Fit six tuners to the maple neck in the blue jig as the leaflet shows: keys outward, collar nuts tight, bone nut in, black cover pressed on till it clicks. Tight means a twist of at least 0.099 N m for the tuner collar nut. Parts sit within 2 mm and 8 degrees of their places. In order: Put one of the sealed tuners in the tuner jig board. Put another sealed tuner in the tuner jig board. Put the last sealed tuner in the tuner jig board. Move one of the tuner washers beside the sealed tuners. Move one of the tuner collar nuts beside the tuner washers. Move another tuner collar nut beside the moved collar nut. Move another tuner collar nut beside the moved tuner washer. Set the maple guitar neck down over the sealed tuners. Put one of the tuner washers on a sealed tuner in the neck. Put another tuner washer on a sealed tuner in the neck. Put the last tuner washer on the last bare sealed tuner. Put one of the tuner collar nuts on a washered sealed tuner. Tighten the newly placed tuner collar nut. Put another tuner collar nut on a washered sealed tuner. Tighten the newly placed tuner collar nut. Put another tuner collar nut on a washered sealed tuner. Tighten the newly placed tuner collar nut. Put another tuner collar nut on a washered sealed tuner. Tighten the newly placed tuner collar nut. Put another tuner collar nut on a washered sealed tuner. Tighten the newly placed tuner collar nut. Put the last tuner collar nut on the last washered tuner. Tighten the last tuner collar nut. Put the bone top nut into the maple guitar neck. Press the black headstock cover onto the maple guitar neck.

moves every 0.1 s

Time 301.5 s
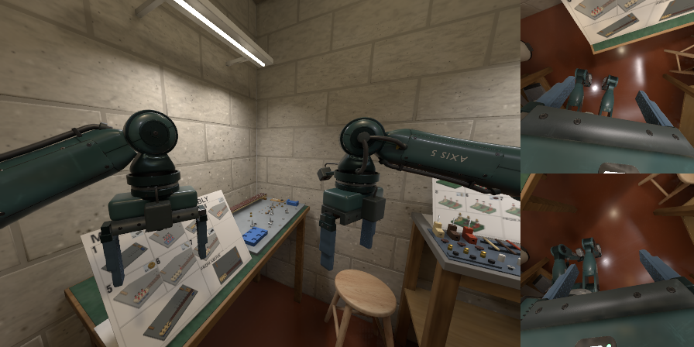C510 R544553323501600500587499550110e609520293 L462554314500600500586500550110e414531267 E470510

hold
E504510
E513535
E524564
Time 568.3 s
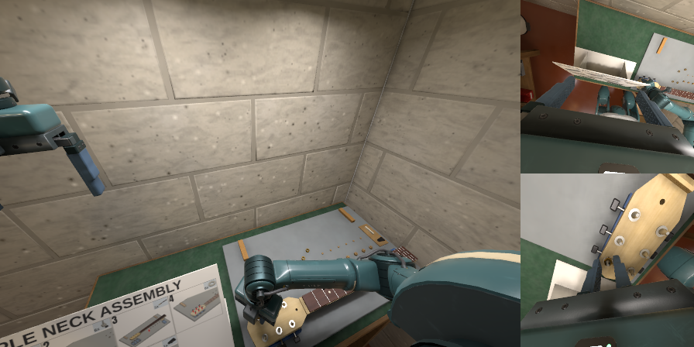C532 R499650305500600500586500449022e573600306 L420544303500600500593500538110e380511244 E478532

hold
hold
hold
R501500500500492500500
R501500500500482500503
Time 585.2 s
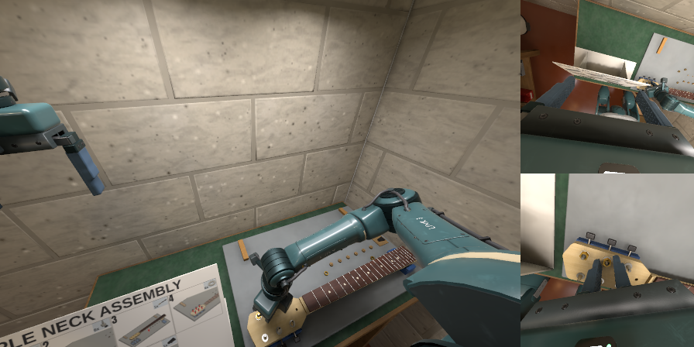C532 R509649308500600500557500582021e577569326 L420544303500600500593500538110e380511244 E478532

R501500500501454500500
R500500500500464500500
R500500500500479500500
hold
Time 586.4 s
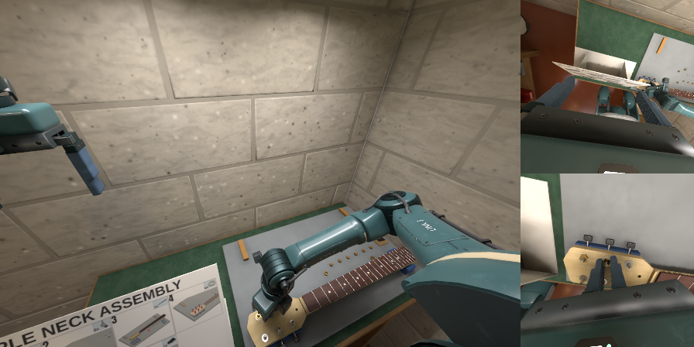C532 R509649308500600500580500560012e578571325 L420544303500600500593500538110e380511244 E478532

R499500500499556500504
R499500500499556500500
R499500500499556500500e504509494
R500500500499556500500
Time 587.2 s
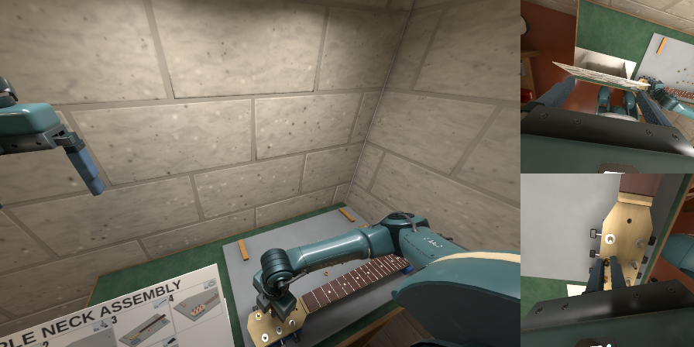C532 R509649308501600500556500417012e581581318 L420544303500600500593500538110e380511244 E478532

R499499500499557500500
R499499500499556501500
R499499500499556501500
R499499500499556500500
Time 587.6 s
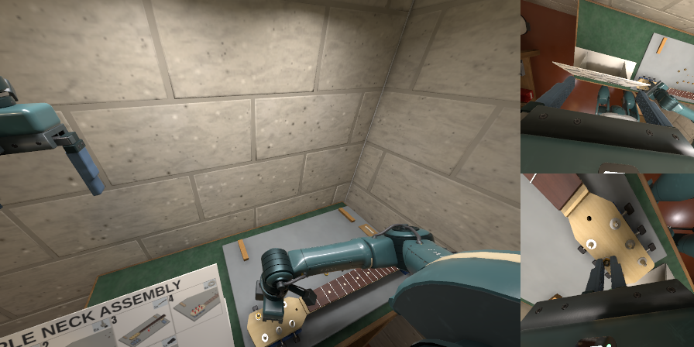C532 R509649308500600500479500402012e583587314 L420544303500600500593500538110e380511244 E478532

R499499500499556500500
R499499499499556500500
R499499499499556501500e501511489
R499499499499557501500
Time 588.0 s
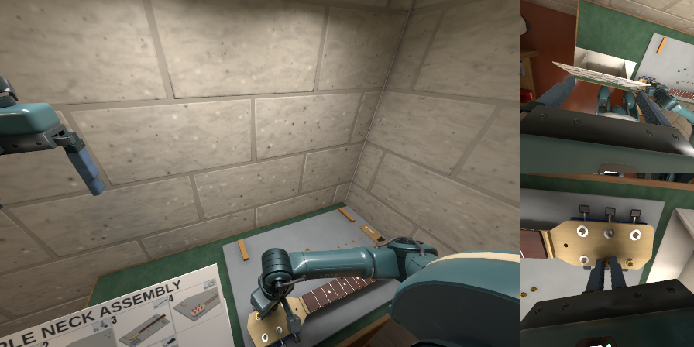C532 R509649309500600500415501448012e583592309 L420544303500600500593500538110e380511244 E478532

R498499499499556501500
R498499499499556501500
R497499499499555501500
R497498499499555501500
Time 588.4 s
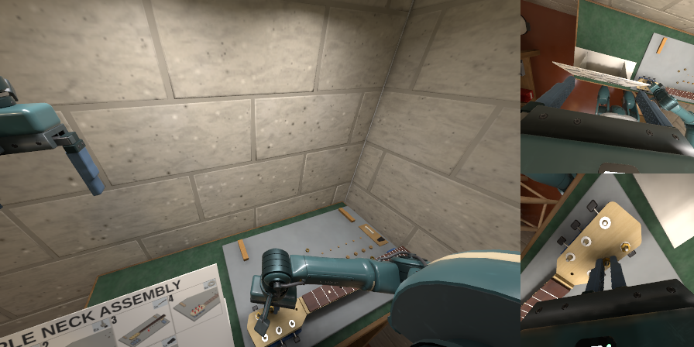C532 R509649308501600501403501525012e583598303 L420544303500600500593500538110e380511244 E478532

R497498499499547502500
R497499500499535502515
R497499500499512501509
R498500500500489500500
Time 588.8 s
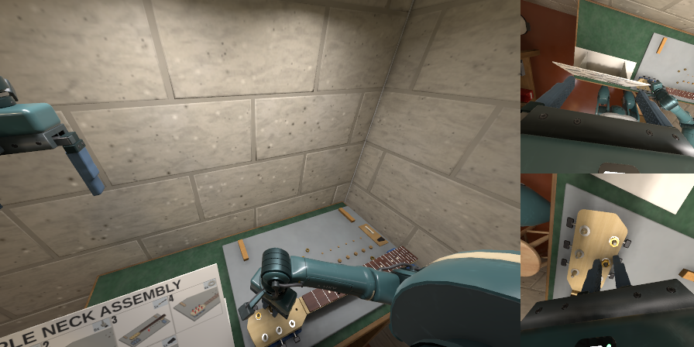C532 R508649308500600500419500558021e582602298 L420544303500600500593500538110e380511244 E478532

R500501500501467500500
R501501499501452500500
R501500499501445500500
R500500500501443500500
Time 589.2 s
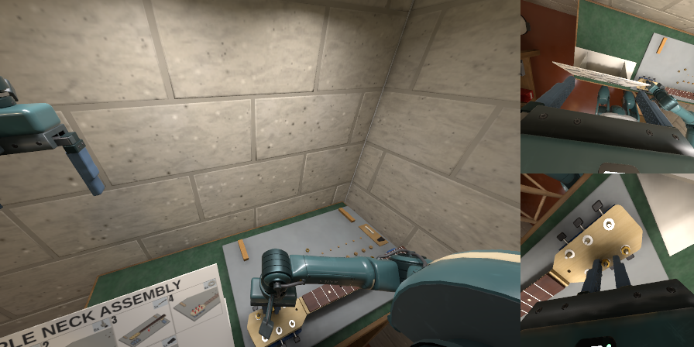C532 R509649308500600500400500494021e583597304 L420544303500600500593500538110e380511244 E478532

R500500500501444500500
R501500500501443500500
R501500499501444500500
R500500499500444499500
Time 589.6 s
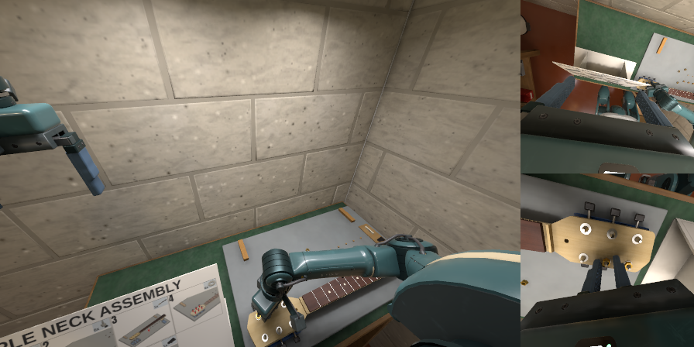C532 R509649308500600500435500424021e583591310 L420544303500600500593500538110e380511244 E478532

R500500500501444499500
R500500500501444500500
R501500500501444500500
R501500500500444500500
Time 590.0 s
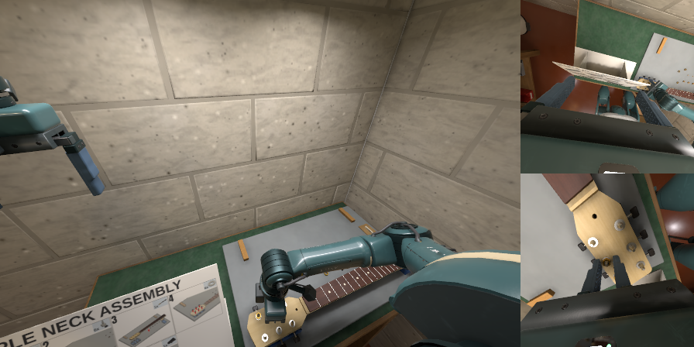C532 R509649308500600501511501401021e582586315 L420544303500600500593500538110e380511244 E478532

R501500500500444500500
R500500500501444500500
R500500500501444500500
R500500500501444500500
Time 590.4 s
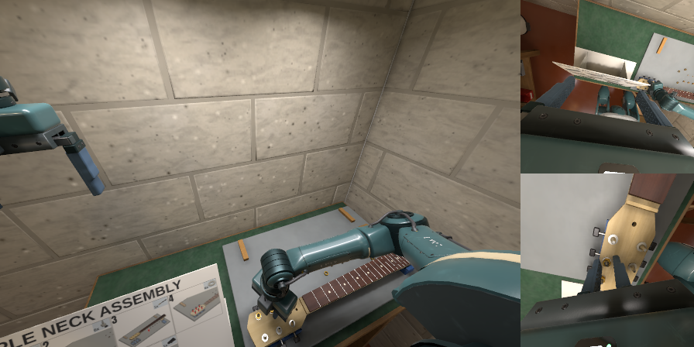C532 R508649308500600500579500439021e581580319 L420544303500600500593500538110e380511244 E478532

R500500500500444500500
R501500500500444500500
R500500500501444500500
R500500500501444500500
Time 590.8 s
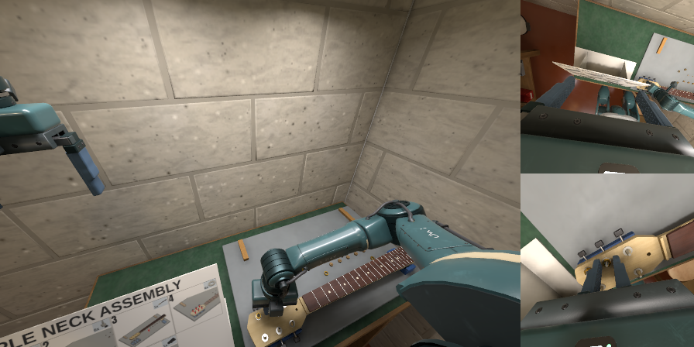C532 R508649308500600500599500515021e580575322 L420544303500600500593500538110e380511244 E478532

R500500500501443500500e493484510
R501500500500444500500
R501500500500444500500
R501500500501445500500
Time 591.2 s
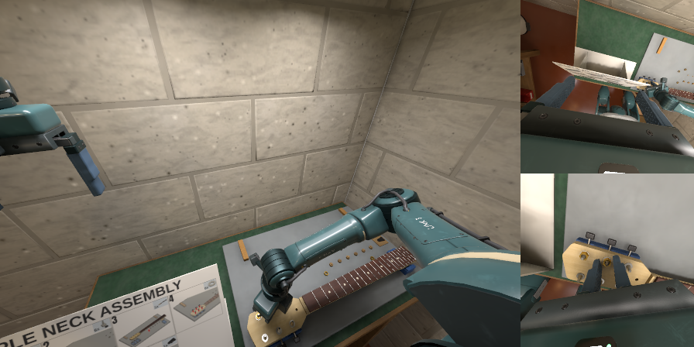C532 R509649308500600500557500582021e577570326 L420544303500600500593500538110e380511244 E478532

R500500500501453500500
R500500500500464500500
R500500500500480500500
R500500500500492500500
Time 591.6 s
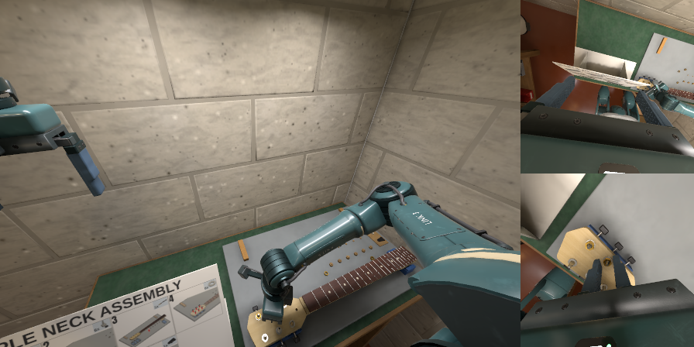C532 R509649308500600500517500598021e575566328 L420544303500600500593500538110e380511244 E478532

hold
hold
R500500500500509500488
R500500500500519500500
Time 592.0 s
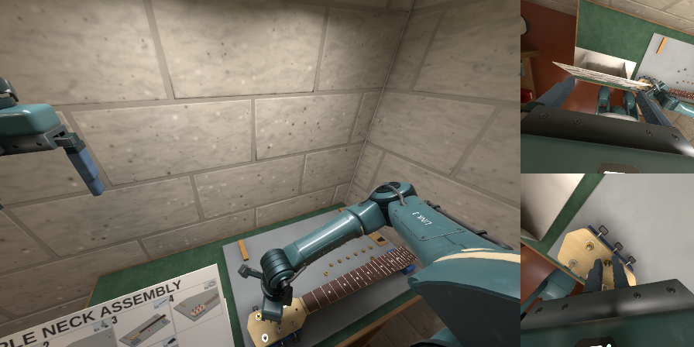C532 R508649308500600500525500597014e575566328 L420544303500600500593500538110e380511244 E478532

R500500500500535500500
R500499499499548500495
R499499500499555500500
R499499500499556500500
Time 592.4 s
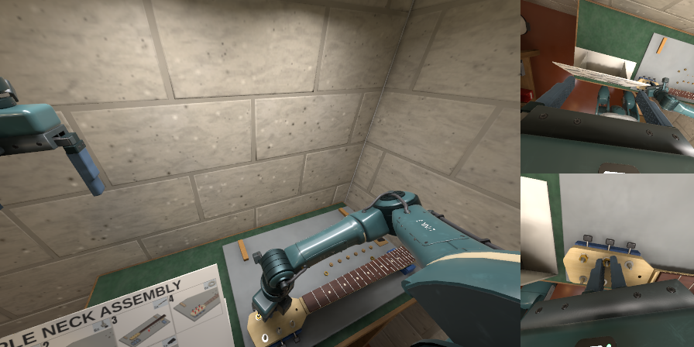C532 R509649308500600500580500560012e577571325 L420544303500600500593500538110e380511244 E478532

R499499500499556500504
R499499500499556500500
R500499500499556500500
R500499500500556500500e505510493
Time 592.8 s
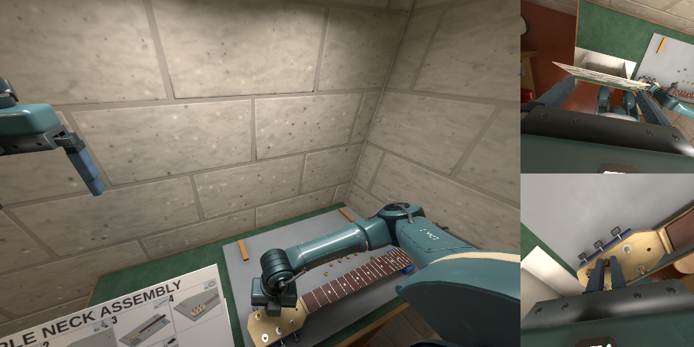C532 R509649308500600500599499483012e580576322 L420544303500600500593500538110e380511244 E478532

R499499500500556500500
R499499500499556500500
R499499500499557501500
R500499500499557501500
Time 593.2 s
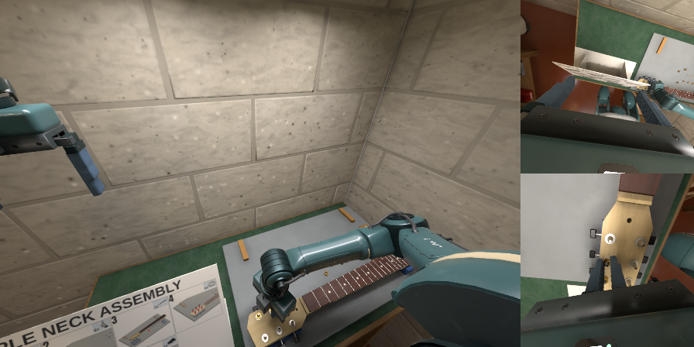C532 R508649308500600500556500417012e581581318 L420544303500600500593500538110e380511244 E478532

R500499500500556500500
R500500500499556500500
R499500500499556500500
R499499500499556500500e502511491
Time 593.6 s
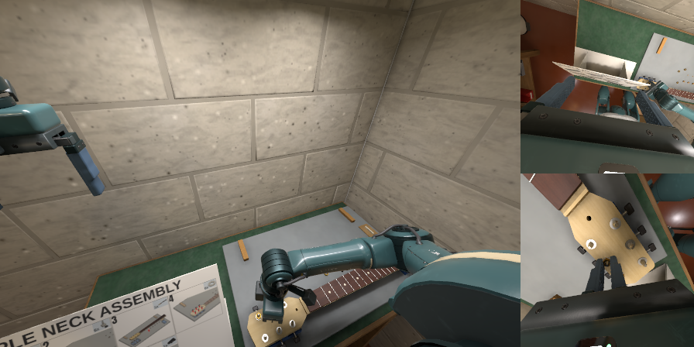C532 R509649308500600500479500402012e582587314 L421544303500600500593500538110e380511244 E478532

R499499500499556500500
R499499500499556501500
R499499499499557501500
R499499499499556501500
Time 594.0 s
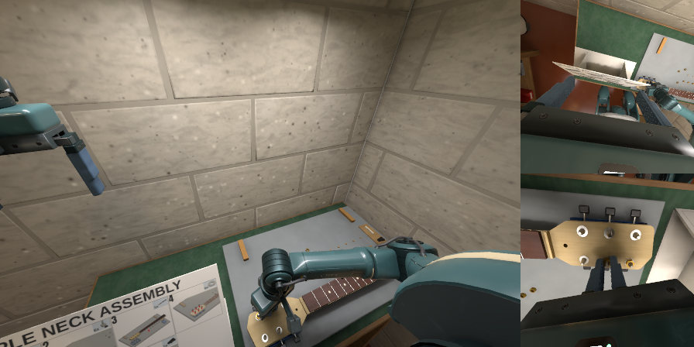C532 R509649309500600500414500448012e583592309 L420544303500600500593500538110e380511244 E478532

R498498499499556501500
R498498499499556501500
R497498499499557501500
R497498500499555501500e497513486
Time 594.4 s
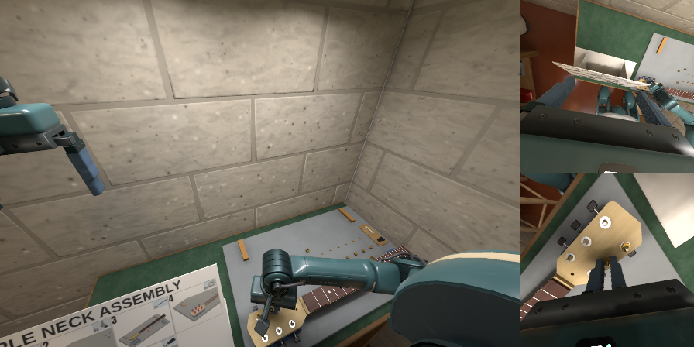C532 R509649308501600501403501526012e583598302 L420544303500600500593500538110e380511244 E478532

R497499500499547501500
R497499500499534502514
R496499499500512502509
R497499499500490501500
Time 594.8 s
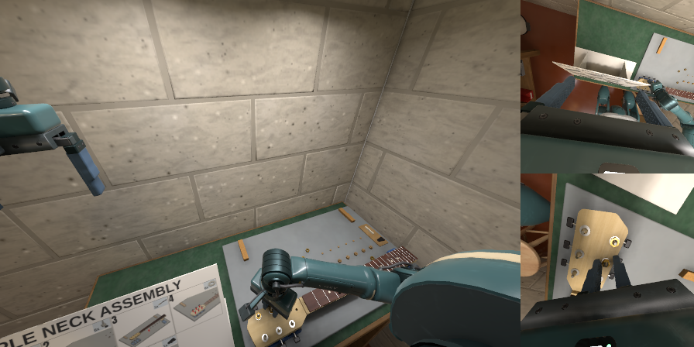C532 R508649308500600500418500558021e582602298 L420544303500600500593500538110e380511244 E478532

R499501500501466500500
R501501500501450500500
R501500500501443500500
R501500500501442500500
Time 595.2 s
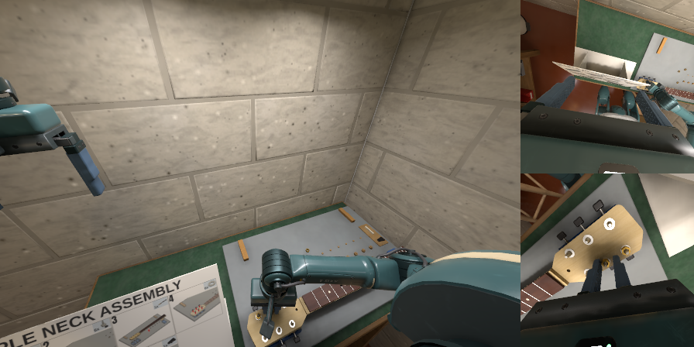C532 R508649308500600500400500491021e583597304 L420544303500600500593500538110e380511244 E478532

R500500500501442500500
R500500499501442499500
R501500500501442499500
R501500500501441500500
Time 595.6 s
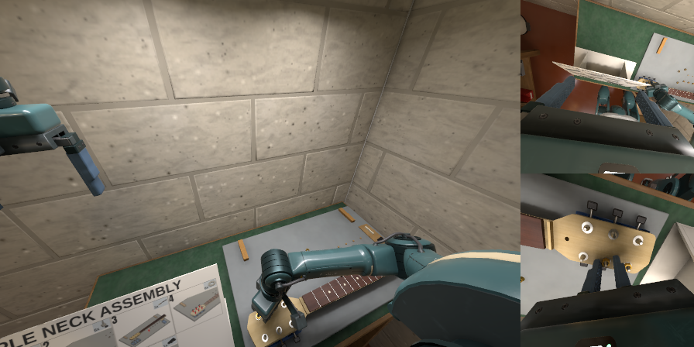C532 R509649308500600500439501421021e583591310 L420544303500600500593500538110e380511244 E478532

R501500500501442500500
R500500499501442500500
R500500499500442500500
R501500500500441500500
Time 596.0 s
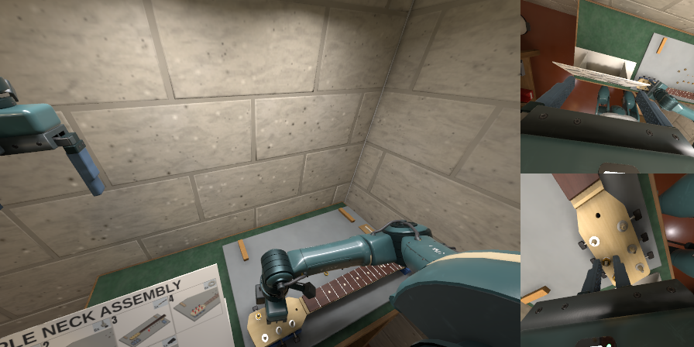C532 R509649308500600500519500402021e582585315 L420544303500600500593500538110e380511244 E478532

R501500500501442500500
R500500500501442500500
R500500500501442500500
R500500500501442500500
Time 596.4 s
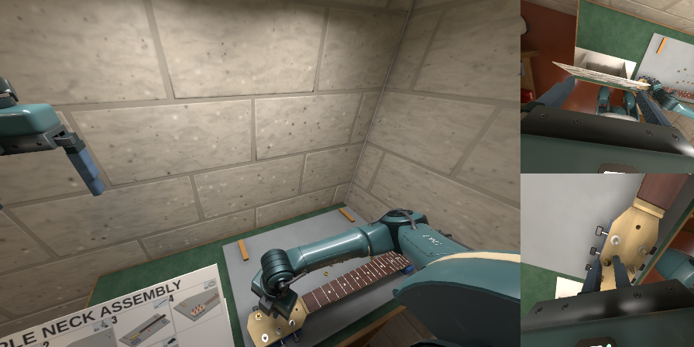C532 R509649308500600500585500448021e581580319 L420544303500600500593500538110e380511244 E478532

R501500500501442500500
R500500499500443500500
R500500500500450500500
R500500500501460500500
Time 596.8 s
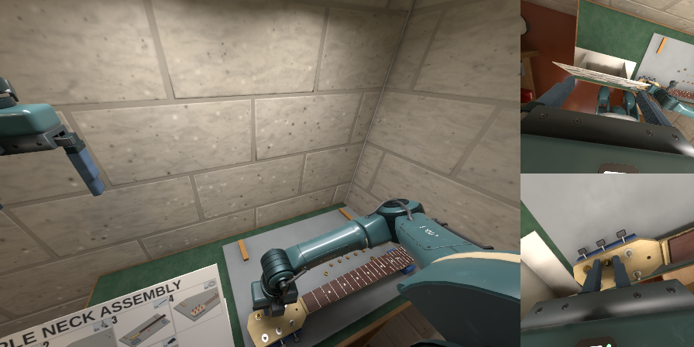C532 R509649308500600500598500521021e579575323 L420544303500600500593500538110e380511244 E478532

R500500500501476500500
hold
hold
hold
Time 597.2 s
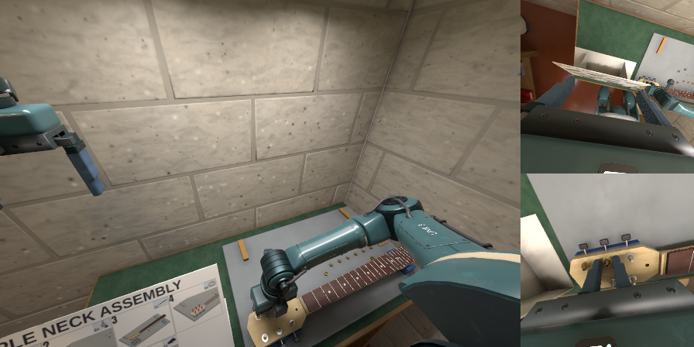C532 R508649308500600500594500535021e579573324 L420544303500600500593500538110e380511244 E478532

R501500500499509500479
R500500500499519500500
R500500500499534500500
R499500500500547500500e502508495
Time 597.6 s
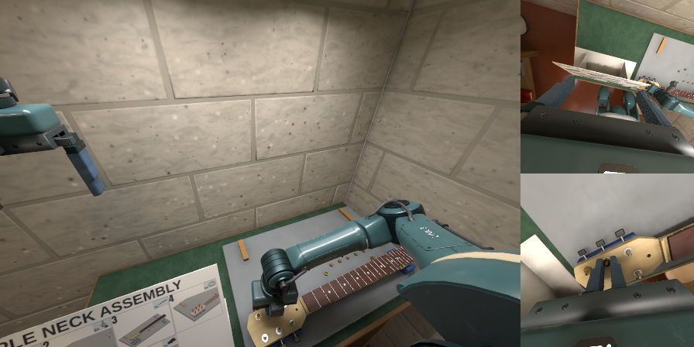C532 R509649308500600500600500500012e579575322 L420544303500600500593500538110e380511244 E478532

R499500500500554500500
R499500500499555500500
R500500500499556500500
R500500500499555500500
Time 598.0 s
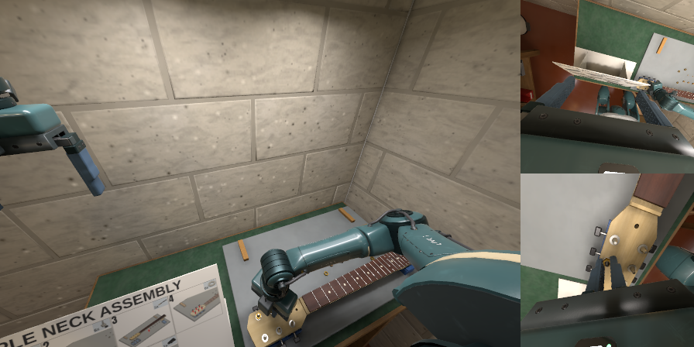C532 R509649308500600500570500429012e581580319 L420544303500600500593500538110e380511244 E478532

R500500500499555500500
R499500500499556500500
R499500500499556500500
R499499500499556501500
